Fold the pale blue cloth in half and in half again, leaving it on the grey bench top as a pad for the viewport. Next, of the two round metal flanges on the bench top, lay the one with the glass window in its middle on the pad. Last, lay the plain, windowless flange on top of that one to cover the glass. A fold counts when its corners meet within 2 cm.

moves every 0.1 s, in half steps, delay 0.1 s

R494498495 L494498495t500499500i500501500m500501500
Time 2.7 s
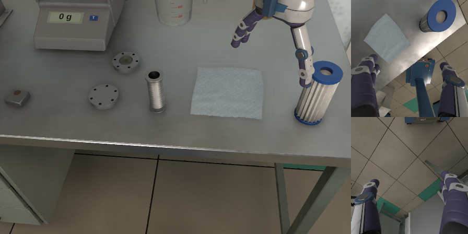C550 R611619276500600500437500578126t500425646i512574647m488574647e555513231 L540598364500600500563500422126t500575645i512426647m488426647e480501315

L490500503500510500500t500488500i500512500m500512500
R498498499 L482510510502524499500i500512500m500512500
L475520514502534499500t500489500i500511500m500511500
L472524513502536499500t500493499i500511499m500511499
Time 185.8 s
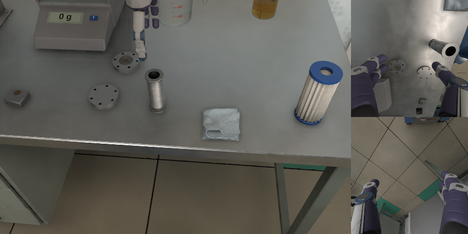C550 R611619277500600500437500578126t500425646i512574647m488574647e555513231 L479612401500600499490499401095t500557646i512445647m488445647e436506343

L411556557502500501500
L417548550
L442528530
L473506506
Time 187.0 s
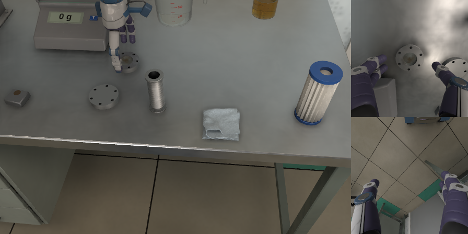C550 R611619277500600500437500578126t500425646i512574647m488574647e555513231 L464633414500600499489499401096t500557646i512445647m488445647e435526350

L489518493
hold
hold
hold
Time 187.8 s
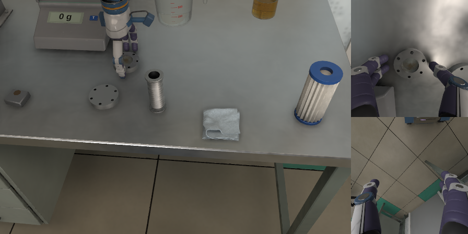C550 R611619277500600500437500578126t500425646i512574647m488574647e555513231 L465638414500600500489500401080t500548646i512450646m488450646e438530350

Lt500497500i500512500m500513500
Lt500497500i500512500m500512500
Lt500506500i500507501m500507501
L489498493t500494500i500506500m500506500
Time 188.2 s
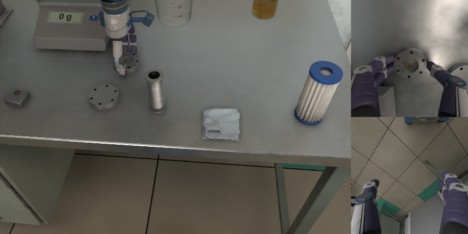C550 R611619277500600500437500578126t500425646i512574647m488574647e555513231 L465638414500600500489500401065t500545646i512462646m488462646e438530350

Lt500479497i500513498m500514498
Lt500469494i500521495m500522495
Lt500472494i500522495m500523495
Lt500468492i500528493m500529493
hold
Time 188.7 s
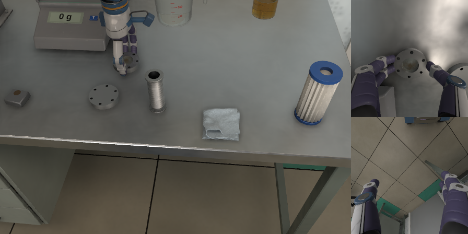C550 R611619277500600500437500578126t500425646i512574647m488574647e555513231 L465638414500600500489500401062t500543645i512464646m488463646e438530350

hold
L497456484
L509416474
L524400463
L536406447
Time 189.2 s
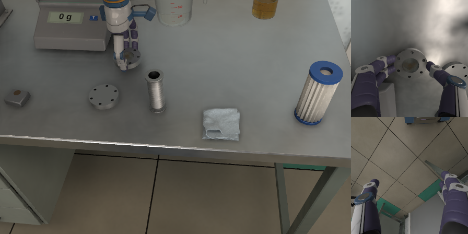C550 R611619277500600499437500578126t500425646i512574647m488574647e555513231 L467631412501600500489500401061t500543645i512465646m488464646e435523349

L546416440
L549424441
L551432441
L556438437
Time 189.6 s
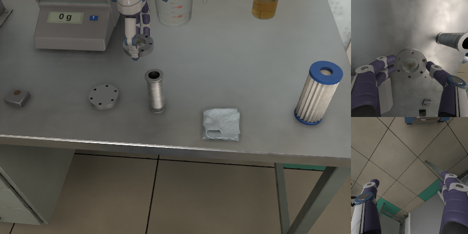C550 R611619277500600500437500578126t500425646i512574647m488574647e555513231 L478614401500600500489500401061t500543645i512465646m488464646e434509344

L563456431
L567474425
L573488423
L572498428
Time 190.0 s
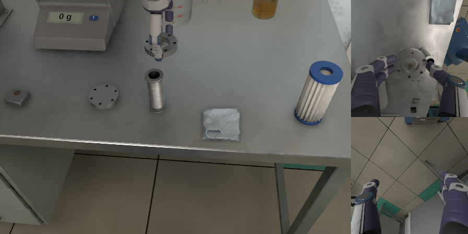C550 R611619277500600500437500578126t500425646i512574647m488574647e555513231 L492605388500600500489500401061t500543645i512465646m488464646e442499337

L567520432
L560542436499500498500
L555560441
L553566446
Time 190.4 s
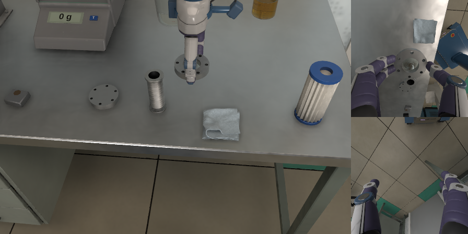C550 R611619277500600500437500578126t500425646i512574647m488574647e555513231 L508610374499600500489500401061t500543645i512465646m488464646e458497329

L546564452
L538552459
L526538469
L516524478
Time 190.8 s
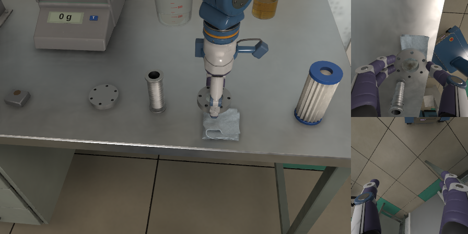C550 R611619277500600500437500578126t500425646i512574647m488574647e555513231 L518623364499600500489500401061t500543645i512465646m488464646e473504325

L507510488
hold
hold
hold
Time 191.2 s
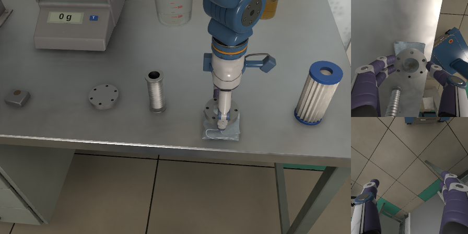C550 R611619277500600500437500578126t500425646i512574647m488574647e555513231 L521627361500600500489500401061t500543645i512465646m488464646e476506323

hold
hold
hold
hold
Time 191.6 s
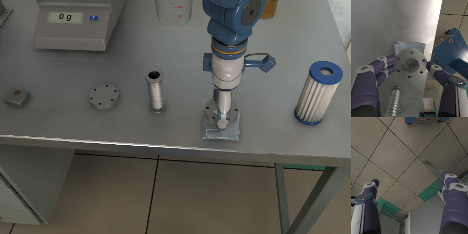C550 R611619277500600500437500578126t500425646i512574647m488574647e555513231 L521627361500600500489500401061t500543645i512465646m488464646e476506323

L494512500
L494528502
L496532499
L495526497
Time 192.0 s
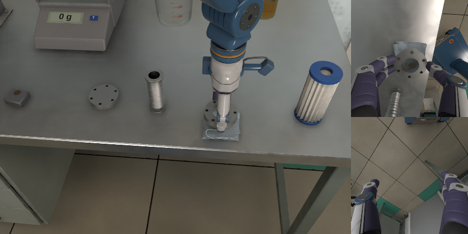C550 R611619277500600500437500578126t500425646i512574647m488574647e555513231 L521630362500600500489500401061t500543645i512465646m488464646e477509324

L495516497
L494510495
L496506495
L496508495t500466491
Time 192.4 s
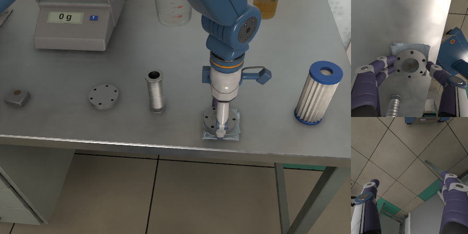C550 R611619277500600500437500578126t500425646i512574647m488574647e555513231 L521635362500600499489499401061t500543645i512465646m488464646e478512325

hold
hold
hold
Lt500467492i500526494m500527494
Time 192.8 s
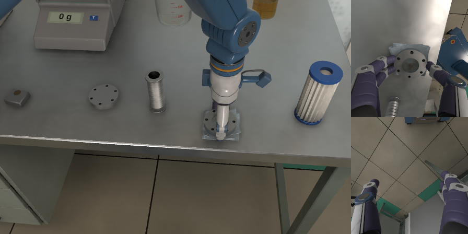C550 R611619277500600500437500578126t500425646i512574647m488574647e555513231 L521637361500600500489500401061t500543645i512465646m488464646e479513325

L495496497t500477496i500516497m500517497
Lt500498501i500496501m500496501
L495494497t500513500i500481500m500482500
L495480497t500516500i500479500m500480500
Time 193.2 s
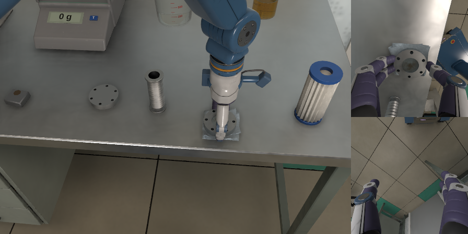C550 R611619277500600500437500578126t500425646i512574647m488574647e555513231 L521636361500600499489499401063t500543645i512463647m488463647e478513325

L496464499t500515499i500482499m500483499
L496458495t500506499i500493499m500493499
L494458487t500501500
L489462476t500499500i500501500m500501500
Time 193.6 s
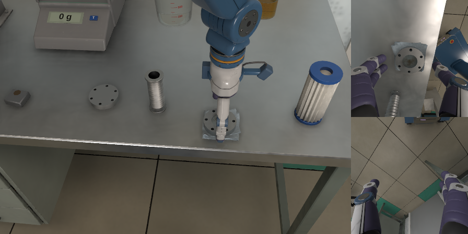C550 R611619277500600500437500578126t500425646i512574647m488574647e555513231 L520631361500600500489500401098t500558645i512443647m488443647e477509324

L486468467
L484472461
L486476460
L489482472
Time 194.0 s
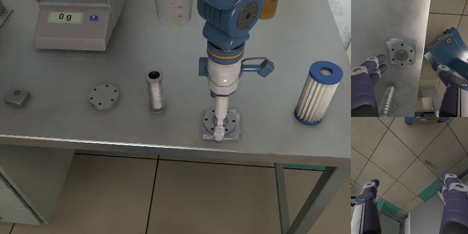C550 R611619277500600500437500578126t500425646i512574647m488574647e555513231 L518624355500600500489500401096t500557645i512444647m488444647e475501320

L493490485
L496496493
hold
hold
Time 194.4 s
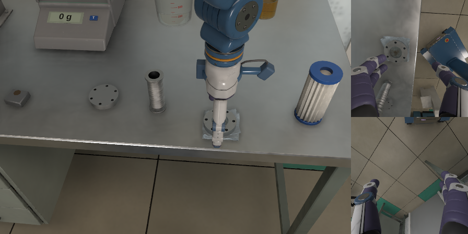C550 R611619277500600500437500578126t500425646i512574647m488574647e555513231 L517622351500600500489500401096t500557645i512444647m488444647e475498317

hold
L502510512t500496500i500505500m500505500
L504522528
L505530536t500496500i500505500m500505500
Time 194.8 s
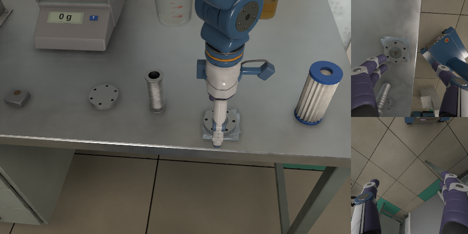C550 R611619276500600500437500578126t500425646i512574647m488574647e555513231 L518623352500600500489500401094t500556645i512445647m488445647e475499318

L505530536t500497500i500505500m500505500
L504528528i500505500m500505500
L501526516t500498500i500504500
L499524509t500497500
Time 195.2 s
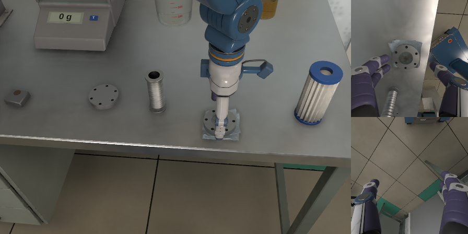C550 R611619277500600500437500578126t500425646i512574647m488574647e555513231 L520629360500600499489499401084t500552645i512451647m488451647e476507323

L499522502t500496500
L498522499t500498500i500503500m500502500
L495520497t500493500i500507500m500507500
L496510499t500498500i500502500m500502500
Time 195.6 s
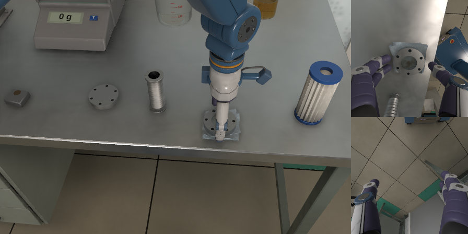C550 R611619277500600500437500578126t500425646i512574647m488574647e555513231 L520635361500600499489499401078t500549645i512453647m488453647e478512325

Lt500500501i500498500m500498500
Lt500502500
hold
Lt500495500i500506500m500506500
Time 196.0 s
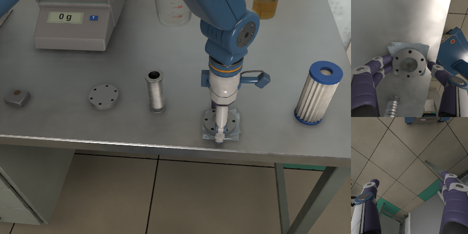C550 R611619277500600500437500578126t500425646i512574647m488574647e555513231 L520637361500600499489499401076t500547646i512455647m488454647e478513325

Lt500488500i500512500m500512500
Lt500488500i500512500m500512500
Lt500489500i500502500m500511500
Lt500488498i500509499m500509499
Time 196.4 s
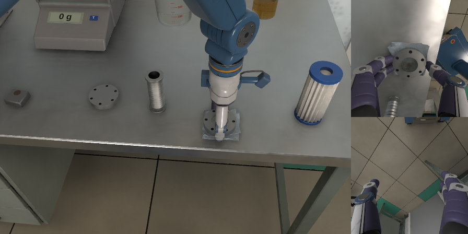C550 R611619277500600500437500578126t500425646i512574647m488574647e555513231 L520637361500600499489500401064t500541646i512460647m488461647e478513325

Lt500476495i500519497m500518497
Lt500466490i500527494m500527494
Li500527494
Lt500467490i500527494
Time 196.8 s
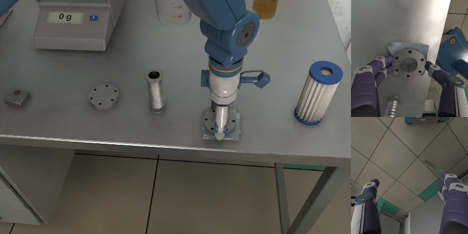C550 R611619277500600500437500578126t500425646i512574647m488574647e555513231 L520637361500600500489500401061t500539646i512461647m488461647e478513325

Lt500467490m500527494
hold
hold
L497486497
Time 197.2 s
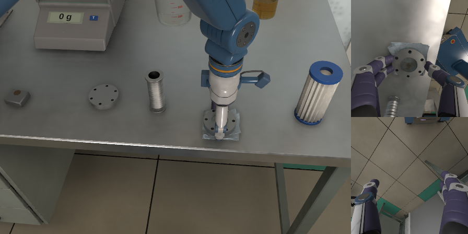C550 R611619277500600500437500578126t500425646i512574647m488574647e555513231 L520637361500600500489500401061t500539645i512461647m488461647e478513325

L498476499
L496468501
L495466504
L495466506
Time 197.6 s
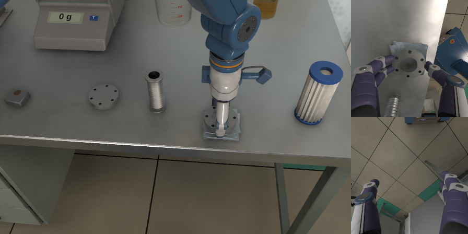C550 R611619277500600500437500578126t500425646i512574647m488574647e555513231 L520633361500600500489500401061t500539645i512461647m488461647e477510325

L496470507
L497480505
hold
hold
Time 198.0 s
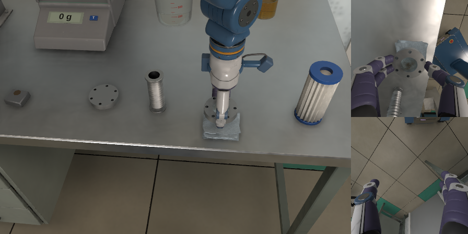C550 R611619277500600500437500578126t500425646i512574647m488574647e555513231 L520628363500600499489499401061t500539645i512461647m488461647e476507325

hold
L497496530
L500496563
L499498580
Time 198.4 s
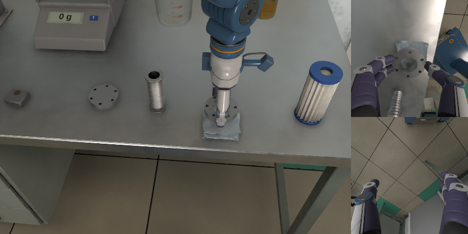C550 R611619277500600500437500578126t500425646i512574647m488574647e555513231 L521628365500600500489500401061t500539645i512461647m488461647e475509326

L499500580
L499500578
L494506562499500502500
L488522537
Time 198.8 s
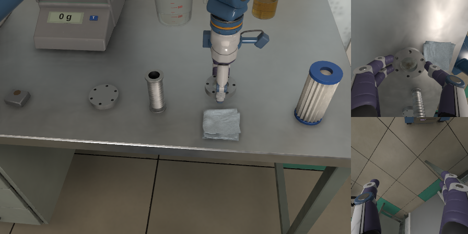C550 R611619277500600500437500578126t500425646i512574647m488574647e555513231 L522629382500600499489499401061t500539645i512461647m488461647e474520332

L486536515499500502500
L485534500
L483530486
L483522480
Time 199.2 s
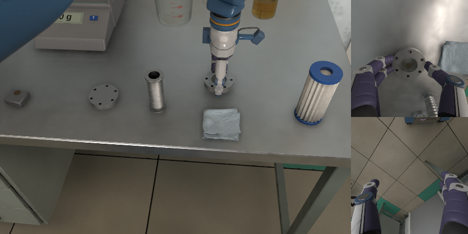C550 R611619277500600500437500578126t500425646i512574647m488574647e555513231 L522635390499600498489497401061t500539645i512461647m488461647e475532335

L480520477
hold
L478510477
hold
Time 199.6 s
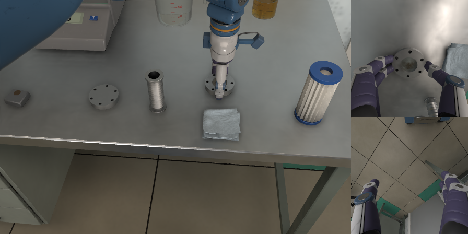C550 R611619277500600500437500578126t500425646i512574647m488574647e555513231 L523637390500600499489499401061t500539645i512461647m488461647e475534335

hold
hold
hold
hold
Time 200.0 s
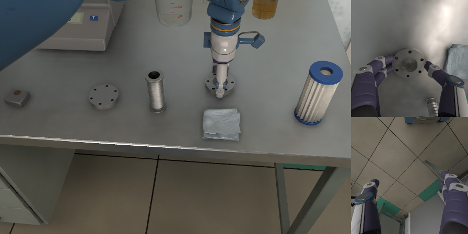C550 R611619277500600500437500578126t500425646i512574647m488574647e555513231 L523637391500600499489499401061t500539645i512461647m488461647e475535335

L477510472
hold
hold
L475510472
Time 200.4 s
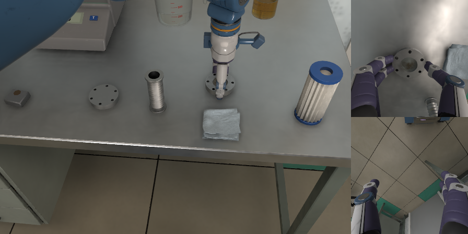C550 R611619277500600500437500578126t500425646i512574647m488574647e555513231 L523637391500600499489499401061t500539645i512461647m488461647e475534335

hold
L475512472t500483497i500514498m500514498
Lt500499500i500501500m500501500
L475500474t500502500i500498500m500498500
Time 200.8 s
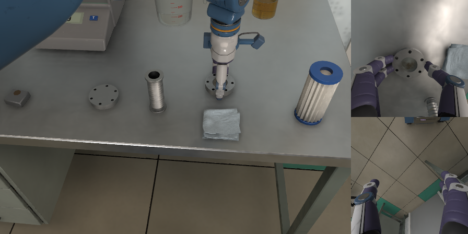C550 R611619277500600500437500578126t500425646i512574647m488574647e555513231 L523637390500600499489499401061t500539645i512461647m488461647e475534335

L478484475t500504500i500496500m500496500
L481470479t500506500i500493500m500493500
L478468475t500506500i500495500m500495500
L478478475
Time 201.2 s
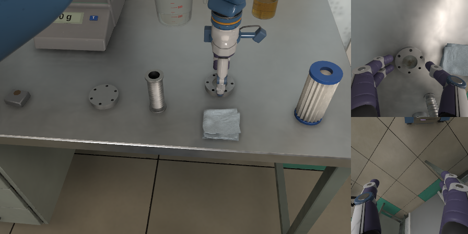C550 R611619277500600500437500578126t500425646i512574647m488574647e555513231 L523632391500600500489500401070t500544646i512457647m488457647e475530335

L476496476t500501500
hold
hold
hold
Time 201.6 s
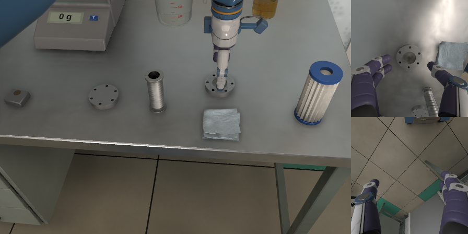C550 R611619277500600500437500578126t500425646i512574647m488574647e555513231 L523628391500600499489499401076t500547646i512454647m488454647e474527335

L481510479
L482508476497500503500t500494500i500506500m500505500
L489506464499508502500t500488500i500512500m500511500
L497504451499516502500t500488500i500512500m500512500
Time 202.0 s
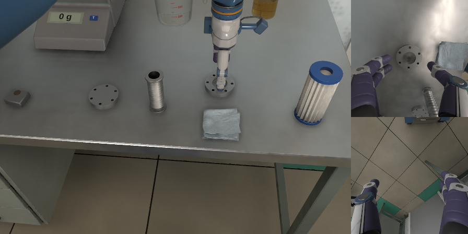C550 R611619277500600500437500578126t500425646i512574647m488574647e555513231 L523628390500600499489499401074t500546646i512455647m488455647e474527335

L504502444498522501500t500488500i500512500m500512500
L506502446500522500500t500488500i500512500m500512500
L505500448500520500500t500488500i500512500m500513500
L505500448500520500500t500496499i500504499m500504499
